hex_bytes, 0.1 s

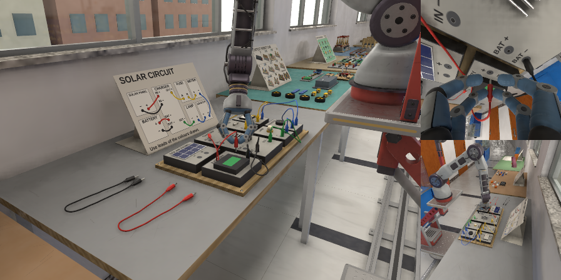R 80 363 896, -5 87 -49, 100 3 -5, 22, tips 18 -20 130, 18 18 128, -18 10 144, -18 -13 145. Base. Camera 451, 0 37 93, 100 1 0

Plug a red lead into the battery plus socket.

80B800810800800800D30800800800800800800800800800800800800800800800
